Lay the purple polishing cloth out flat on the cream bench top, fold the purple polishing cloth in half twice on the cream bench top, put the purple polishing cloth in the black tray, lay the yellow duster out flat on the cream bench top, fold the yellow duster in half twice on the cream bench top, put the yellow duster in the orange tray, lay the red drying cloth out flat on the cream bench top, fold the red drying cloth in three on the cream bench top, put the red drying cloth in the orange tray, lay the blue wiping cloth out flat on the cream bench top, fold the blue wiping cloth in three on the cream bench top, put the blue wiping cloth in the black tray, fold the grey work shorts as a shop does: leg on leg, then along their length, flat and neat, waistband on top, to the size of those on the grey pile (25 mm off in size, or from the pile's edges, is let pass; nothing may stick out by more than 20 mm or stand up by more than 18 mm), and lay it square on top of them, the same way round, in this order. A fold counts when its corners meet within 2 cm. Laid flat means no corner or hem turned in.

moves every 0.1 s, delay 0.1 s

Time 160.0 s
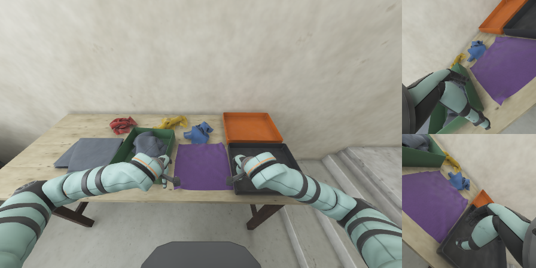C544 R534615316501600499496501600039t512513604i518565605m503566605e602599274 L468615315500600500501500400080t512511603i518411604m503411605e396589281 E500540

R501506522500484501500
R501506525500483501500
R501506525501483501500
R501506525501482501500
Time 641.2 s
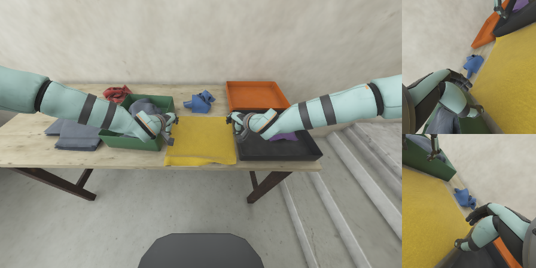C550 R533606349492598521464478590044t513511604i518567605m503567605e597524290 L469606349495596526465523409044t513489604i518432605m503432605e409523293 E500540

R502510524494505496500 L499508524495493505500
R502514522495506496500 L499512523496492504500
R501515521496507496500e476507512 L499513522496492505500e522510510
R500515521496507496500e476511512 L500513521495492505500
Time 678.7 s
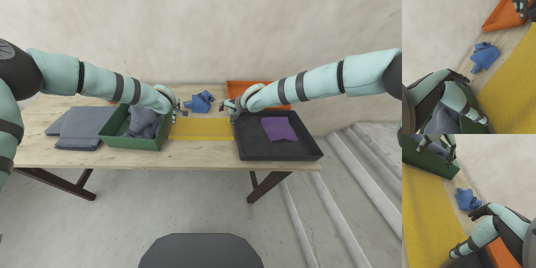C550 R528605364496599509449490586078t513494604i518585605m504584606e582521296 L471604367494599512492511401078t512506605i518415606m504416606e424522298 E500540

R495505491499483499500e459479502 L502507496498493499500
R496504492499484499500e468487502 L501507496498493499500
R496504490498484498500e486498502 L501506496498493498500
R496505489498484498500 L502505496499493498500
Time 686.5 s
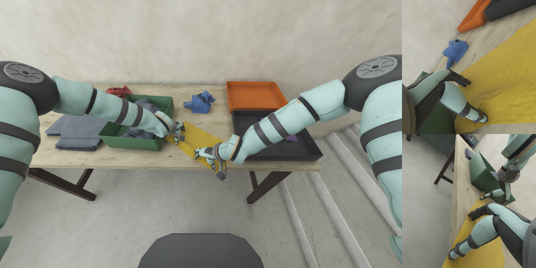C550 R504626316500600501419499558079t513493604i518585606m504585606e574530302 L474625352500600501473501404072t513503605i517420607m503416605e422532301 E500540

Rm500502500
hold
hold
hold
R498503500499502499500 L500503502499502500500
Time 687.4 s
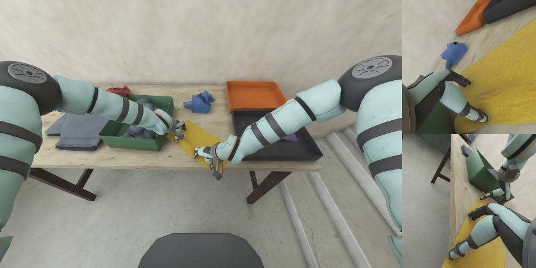C550 R502626317500600500423500564080t513493604i518585606m504586605e573530302 L475625355501600501466501406072t513503605i518420607m503416605e423532301 E500540

R493503503498509499500 L504502512499509500500
R493503503499509499500 L505503511500509500500
R493503502499509499500 L505503509500508500500t500504500i500493498m500498500
R493503502499509499500 L505502509500508500500i500492497
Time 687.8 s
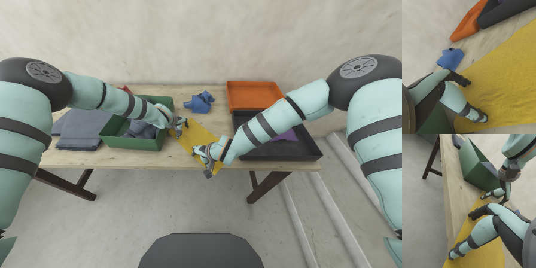C550 R499626318501600499432501574079t513493604i518585606m504585605e568530303 L477625360501600501453501412072t513503605i517420607m503416605e428531302 E500540

R493503503499509499500 L506502509500509501500t500504499i500491497
R493503503500509500500 L507502509500509501500i501492497m501499500
R493503503500509500500 L507502509500509500500i501495498
R493503504499509499500 L507502508500509500500i500499499
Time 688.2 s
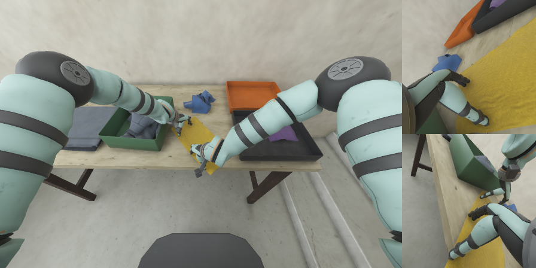C550 R496626320501600499443501582079t513493604i518585606m503585605e564531303 L480625364501600501442501419079t513507604i518414605m503415605e439529303 E500540

R493503504499509499500 L507502508500508500500t500499500i500501500m500498500
R493503503499508500500 L506502508500508500500
R493503504499508500500 L506502507500509500500i500498499
R493503503500509499500 L507503506500509500500i500496498
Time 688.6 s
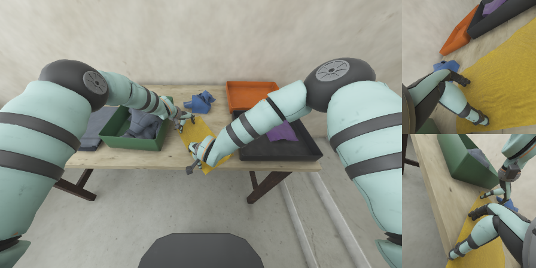C550 R493626322501600499454502589079t513493604i518585606m503585605e559532304 L483625368501600501432501427077t513506604i518418606m504415605e445532303 E500540

R494503502500509499500 L508503504500508500500
R493503502499509500500 L508502503499508500500i501495498
R493503502499509500500m500501501 L508502503499509500500i501494497
R494503502499509500500 L508503503500509500500i501494497
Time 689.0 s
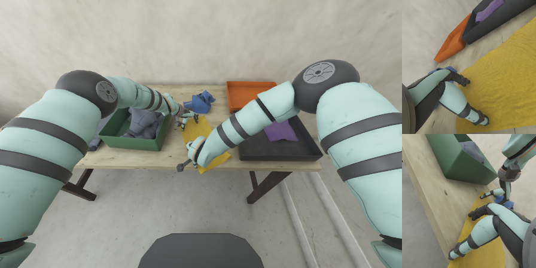C550 R490626323501600499467502594079t513493604i518585606m503585605e553532304 L486626370501600500423501437078t513506604i517417606m503414605e447537304 E500540

R494503502499509500500 L507503503500509500500i501494497m500500501
R493503503500509500500 L508502503500509500500i500498499
R493503503499509499500 L509503503500509500500i500499500
R494502503499508499500 L509503502500509500500
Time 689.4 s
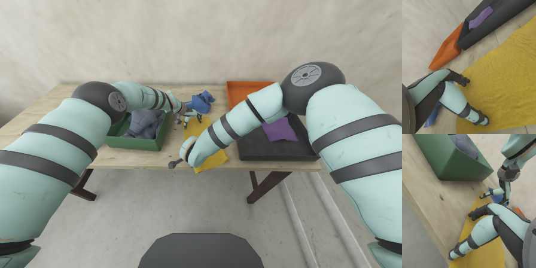C550 R487626324501600499480501598079t513493604i518585606m503585606e548533303 L490625372501600500415501448078t513506604i518416606m503415605e449542304 E500540

R494503503499508500500 L508503501500508500500
R494503503499509500500m501501500 L508503501500508501500i500500499
R495503503500509500500 L509503501500509501500
R496503503500507500500 L507503500499507500500m501499500
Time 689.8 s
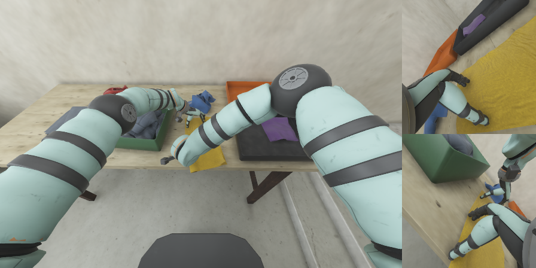C550 R485626326501600499493502600080t513493604i518585606m503586606e543534302 L493625373501600501409501460078t513506604i518416606m503415606e452549304 E500540

R497502502499505500500 L505503500499505500500i500497499
L503503499500503500500
hold
Rm501500500 Li500496498
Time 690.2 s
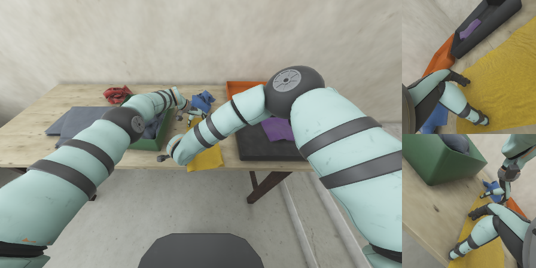C550 R484626327501600498499502600080t513493604i518585606m503586605e540534302 L495626373502600500406502466078t513506604i518417606m503415605e454557303 E500540

Li500495498
L500502498i500497499
R500499499 L500499499
R500494499 L500494499
R500488499m500499500 L500488498e494485503
R501485499m499499500 L499484497
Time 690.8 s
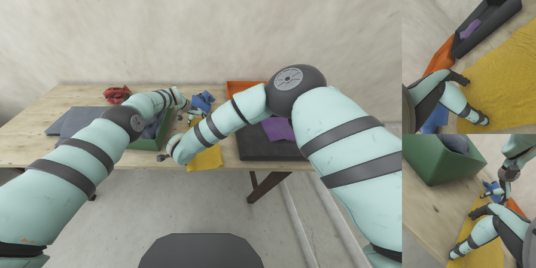C550 R484624326501600498499502600080t513493604i518585606m504586605e541533301 L495624373501600500406501466078t513506604i518417606m504414606e454555302 E500540

R505486499502499500500 L496484493500498499500m500501499
R510488499503497500500 L492485489501496498500e475464503
R515490498504496501500 L488486484502495497500
R519493497505495501500 L486486481502494497500m499500500
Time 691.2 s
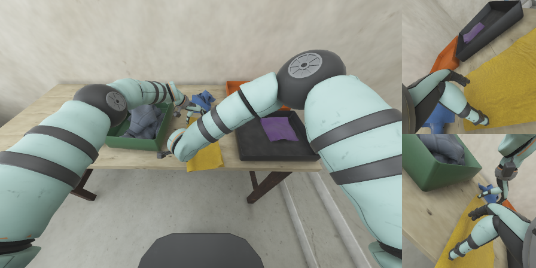C550 R486617326501600501497499600079t513493604i518585606m503585605e544527301 L493617371503600501407503462078t513506604i518416606m504415605e446541304 E500540

R521493498506494501500 L484486479502493496500
R521494498506494501500 L484488478501493496500
R520494498506494501500 L484489479501493496500
R520495498506494500500e519494498 L484489479501493496500i500498499
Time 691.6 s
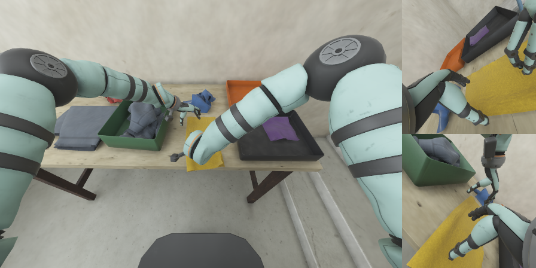C550 R494613326498600509488491599079t513493604i518585606m503585605e554523301 L486611362508600506412510453078t513506604i518416606m503415605e431527301 E500540

R520494498506494501500 L483489479501493496500
R520493497506494501500 L484490478502493496500
R521497496506495501500e529506499 L489498474503492496500
R521499497506495502500e535512499 L495501473504491495500i500497499
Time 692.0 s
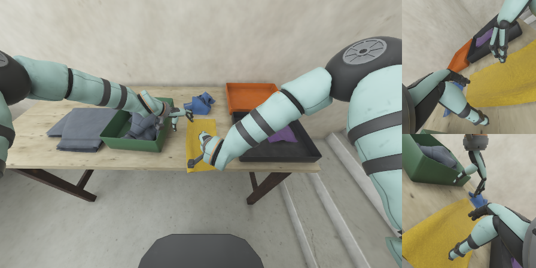C550 R503612327496598518479481596079t513493604i518585606m503585605e564524302 L479608354513599510419517444077t513506604i518417606m503415605e416523296 E500540

R521501496506494502500 L497504472504490495500
R521500496506494502500e535512495 L498504471504490495500i500496499
R520500496506494502500e537515492 L498503471505490495500e474520489
R520502496506494502500 L498504472505490495500i500498499
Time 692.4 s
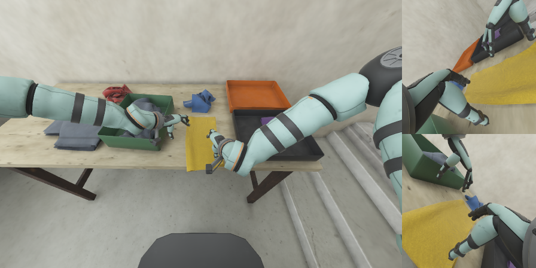C550 R512609324491596527472472592079t513493604i518585606m503585605e579526299 L478606341518596519430526434078t513506604i517417606m503415605e401527289 E500540

R521501497506494502500 L498502472505491495500
R520503496505494502500 L497504472505491495500
R516502497504495501500 L498503477504492496500
R512502498503497501500e518506491 L499503483503495497500
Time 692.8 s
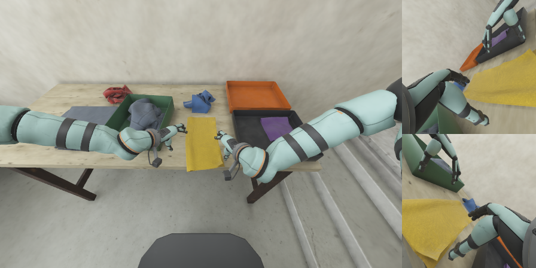C550 R521610324485593534464463586079t513493604i518585606m503585605e593531295 L477607330522593530443537427078t513506604i517415605m503415605e392537285 E500540

R507501499 L499503491502497499500
hold
hold
hold
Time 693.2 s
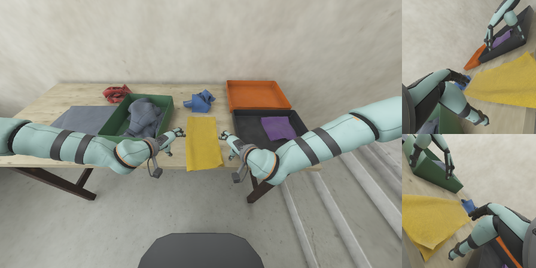C550 R524610323483592536462460584079t513493604i518585606m503585605e598533292 L476607325522592534448540425079t513506604i517415605m503415605e390541283 E500540

hold
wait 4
R500503496502500500500 L501503495501500499500
R500506493504500501500 L503506491502499498500
R500507490505500502500 L504509487504499497500
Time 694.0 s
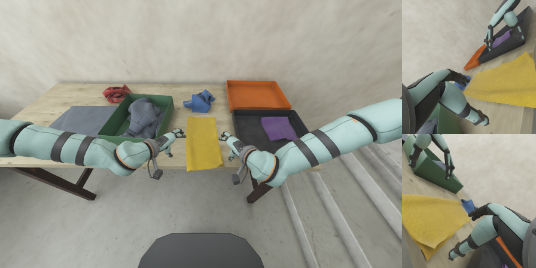C550 R524610322483591538462459583079t513493604i518585606m503585605e598534292 L477608324523591534448541425079t513506604i517415605m503415605e390542283 E500540

R501509487506500503500e508524497 L504511483506499496500e499521499
R500510486506500503500e511530495 L504511481506498496500
R500509486506500503500 L505512481506498496500
R500510486507499503500 L505513481506498496500
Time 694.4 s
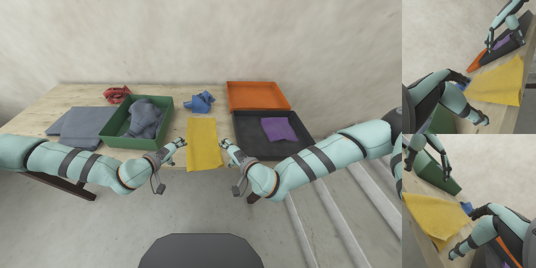C550 R524614318480587545464450579079t513493604i518585606m503585605e601545292 L478613318527587542453550427079t513506604i517415605m503415605e389551283 E500540

R499510486507499503500 L504512481506498496500
R499511486506500503500 L505512480506499496500
R500511487507500503500 L505513481506499496500
R499514492508500503500 L505516486507498496500e506530495
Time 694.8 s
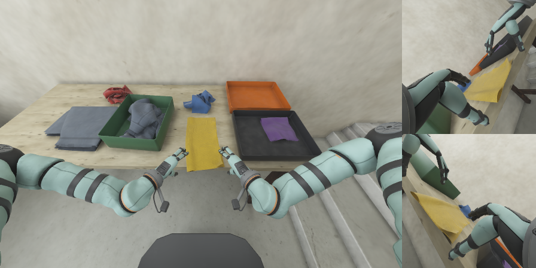C550 R524618312476581554466441573079t513493604i518585606m503585605e603556290 L481618310531581551458559431079t513506604i517415605m503415605e389565281 E500540

R498518497509500504500e501533492 L506519492508497495500
R498520501510500505500 L507522496510497494500
R497520502511500505500e498530490 L508521497510497495500
R497516501509500504500 L507517497508498496500
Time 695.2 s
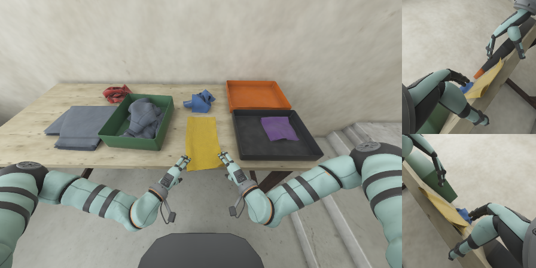C550 R523625312471571565471429564079t513493604i518585606m503585605e602570287 L484625307534570562466571438079t513506604i517415605m503415605e393579278 E500540

R498511500506500503500e500517492 L505512497506499497500
R499506500 L502507498503499498500
R500503500501500500500
R500501499
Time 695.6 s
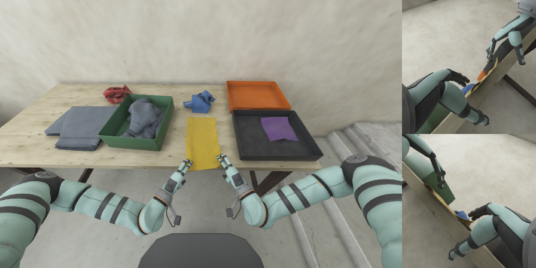C550 R522629313469564570473423559079t513493604i518585606m503585605e602578284 L485629307536564568470577443079t513506604i517415605m503415605e396588275 E500540

hold
R500501499 L500501499
R500505499 L502504500
R500509499 L503508501
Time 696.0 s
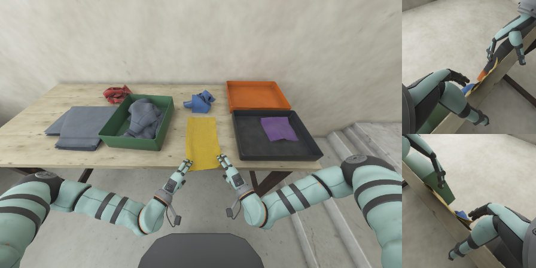C550 R522630313469564570473423558079t513493604i518585606m503585605e602578283 L486629307536564568470577443079t513506604i517415605m503415605e396588275 E500540

R501510499 L503509501
R501509499499500500500 L503508501
R500508498 L502508500e505501503
R500507499 L500507500
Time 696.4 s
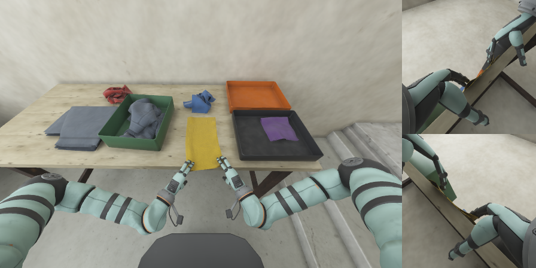C550 R522633312469565569473424559079t513493604i518585606m503585605e601581283 L487633307536564568470577443079t513506604i517415605m503415605e398590275 E500540

R500504499 L500504500
L500502499
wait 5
R499502500i500499499 L500502499
Li501501501
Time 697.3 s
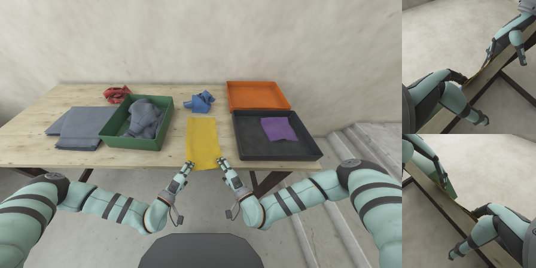C550 R522635312469565569473424559080t513493604i518586605m503585605e601582282 L487634308536564568470577443079t513506604i517415605m503415605e399590276 E500540

R500501499
Lm501501501
hold
Ri500499501
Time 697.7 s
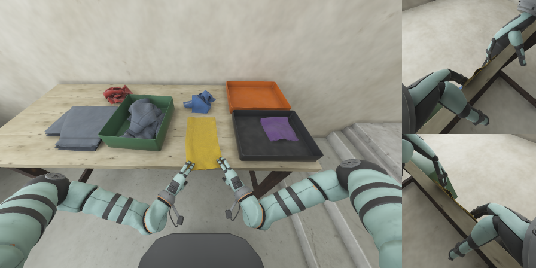C550 R522635312469565569473424559080t513493604i518585604m503586605e601582282 L487635308536564568470577443080t513506604i518414605m504414605e399591276 E500540

hold
R500501499 Li500502500m500502500
R499502498i500498501 L499501500
R497502496m501498500 L497502500i499503500
R496501495 L496502499
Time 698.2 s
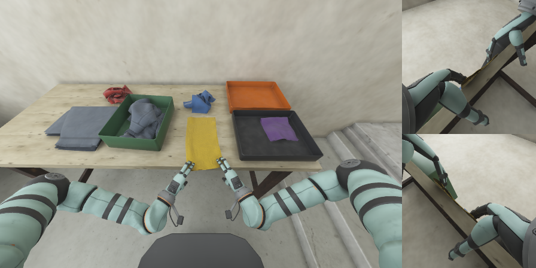C550 R522635312469565569473424559080t513493604i518586605m503586605e600582282 L487635308536564568470577443079t513506604i518414605m504414605e399590276 E500540

R496501495 L496501499
R496501494 L496501499i499503501m500503500
R496502494500500500500 L496501499
R496502494i501497501 L496502499
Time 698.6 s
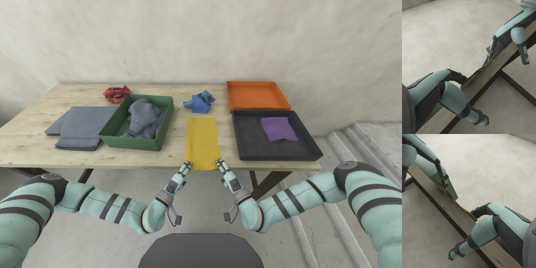C550 R520635310469565570473424559080t513493604i518586605m504586605e600584282 L485635308536564568470577443079t513506604i518414605m504414605e398590275 E500540

R496501494m500498500 L496502499500500501500i500503501
R496501494 L495501499m500503501
R496502495 L496501499
R497502496 L497502499m499503501
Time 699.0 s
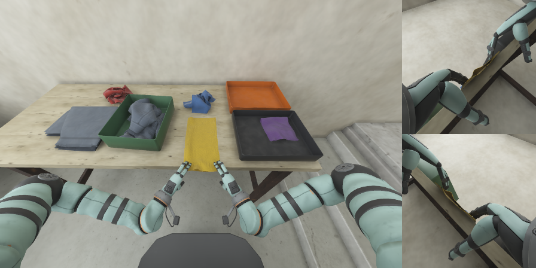C550 R519635308469565570473424559080t513493604i518586605m504585605e599586281 L483635307535564568469577443079t513506604i518414605m504414605e396589275 E500540

R498501497i500496501 Li500503501
Rm499498501
hold
R500502499
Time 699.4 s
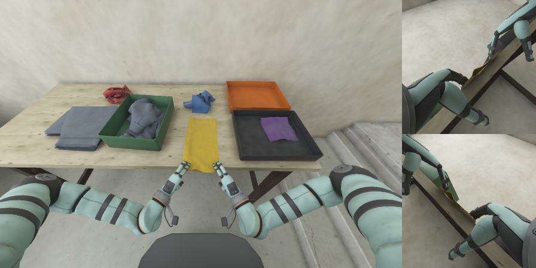C550 R518635307469564570473424559079t513493604i518585605m503585605e599587281 L483635307535564568469577444079t513506604i518414605m503414605e396589274 E500540

Ri499497501
R500498500 L499498500
R499492501 L499492501i500504501
R499491501 L500491502m500501500
R500495499i500502499m500501499 L500495500i500499499m501498499
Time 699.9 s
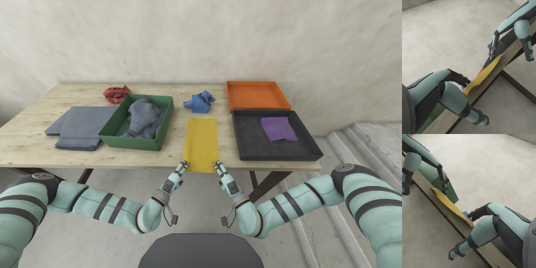C550 R518632307469565569473424559077t513493604i517582606m503584606e599586281 L482632308535565568469576443076t513506604i518418606m503417606e395587274 E500540

L500499499i500497499
hold
Lm500499500
Rt500501500i501505498m501498500 Lt500498501i500501500m500502500
R499500501501500500500t500507500i501500499m501492500 L502500500501500499500t500491500i500507500m500507500
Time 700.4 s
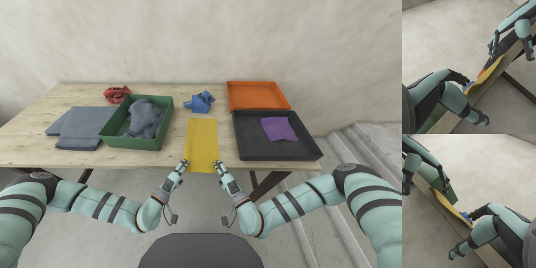C550 R518632307469565570473424559077t513493604i517581607m503585605e600585281 L482631308535565568469576443079t513506604i518415605m504415605e395587275 E500540

R498499502502499501500t500512500i500494499m500487501 L504499501502500499500t500487500i500512500m500512500
R498498503503499501500t500511500m500487501 L505498501503500499500t500489500i500511500m500512500
R499497504503499501500t500510500i500496498m500495500 L505497501503500498500t500497500i500501500m500504500
R499497503503498501500t500504500i500494499m500495500 L504496501502500498500t500494500i500503500m500502500
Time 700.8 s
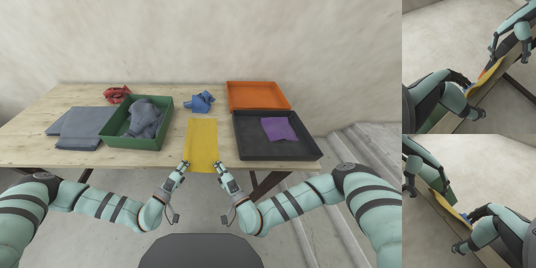C550 R517631308468563571473422557057t513504605i517575606m503573606e599585281 L484631309536562569470578445056t513495604i518426605m504426605e396588275 E500540

R499497503503498501500t500504500i500497500 L504496501502500499500t500496500i500503500m500503500
R499497504502499501500i500495500m500497500 L504497503502499499500t500496500i500504500m500505500
R499498505t500501500i500499500e498496505 L502498504502499499500t500499500i500500499m499500500
R499499505t500505499i500496499m500498499 L501499505t500495500i500503500m500501500e502496505
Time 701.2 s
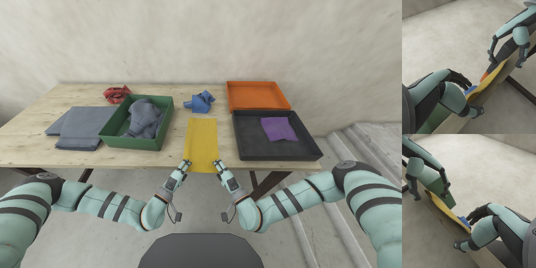C550 R516629310465559572473420553047t513510605i517571606m504568606e599584282 L486629310537559571473580447048t513490605i518429606m504430605e397589275 E500540

R500499505t500501500i500498500m500500499 L500499506t500499500m500502500
R500499504 L500499504t500498500m500502500
Rm500501500 Lt500501500m500502500
hold
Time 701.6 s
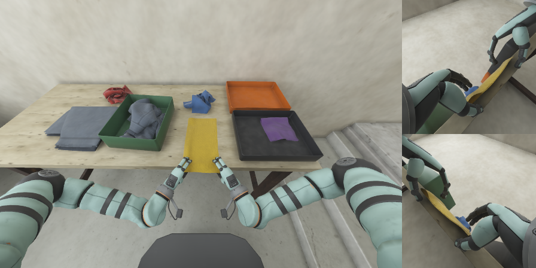C550 R516629313465559572473420553044t513511605i517568605m504567605e599582284 L486628312537559572473581448043t513488605i518432605m504432605e398588276 E500540

hold
R500499499t500504500i500496500m500497501 L500499498t500497500i500504500m500504500
R500497498501500501500t500509500i500491500m500491501 L500497497500501500500t500491500i500509500m500509500
R499497497t500512500i500488500m500488500 L500496497t500488500i500512500m500512500
R499497497t500512500i500487500m500487500 L500496497t500489500i500513500m500512500
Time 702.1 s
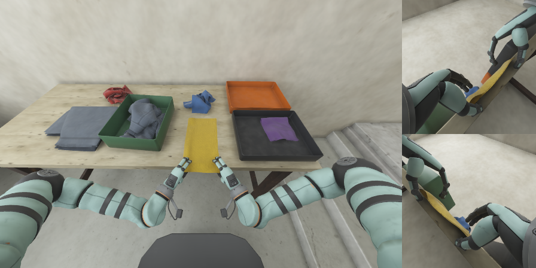C550 R516628313465559573474419553037t513514605i517564606m504564606e599582284 L486627312537559572473581448036t513485605i518436606m504436605e397587276 E500540

R499497496t500511500 L501496497t500489500i500507500m500510500
R499497496t500504499i500497499m500498499 L501497496t500496500i500506500m500505500
R499497496i500497500m500497500 L500498495t500496500m500503500
R500497495t500501500i500499500m500499500 L499498495t500497499i500505499m500502499
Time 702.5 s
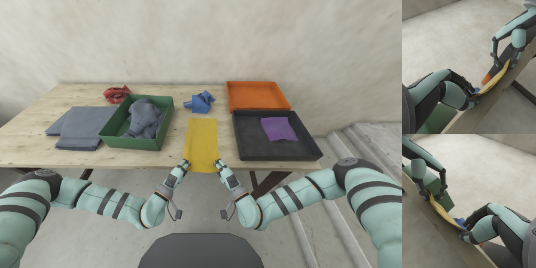C550 R516626311464559573474419553013t513527605i517552605m504552605e599582283 L486625311537559572472581448012t513473605i518448606m504449605e397587276 E500540

Rt500505499i500496499m500498499 Lt500498500i500501500m500501500
Rt499500500i500498500m500498500
Rt499500500i500499500m500499500 L500501499
Rt500503499i500498499m500499500
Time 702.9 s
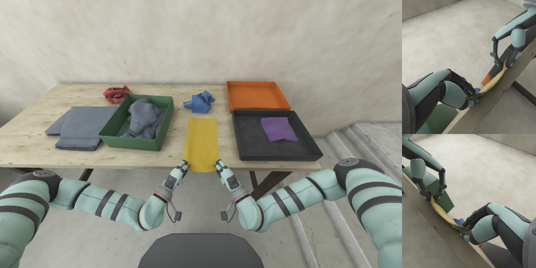C550 R516625310464559573474419553008t513529604i517549605m504550605e599582283 L486625310538559572473581448008t513471605i518451606m504450605e396587276 E500540

Rt500499500i500499500 Lt500499500i500502500m500501500
Rt500503499i500497499m500499499 Lt500494500i500506500m500505500
Rt500500501i500500501m500498500 Li500507500m500505500
Rt500502501i500497501m500496501 Lt500494500i500507499m500506500
Rt500502501i500497501 Lt500494500i500508498m500506500
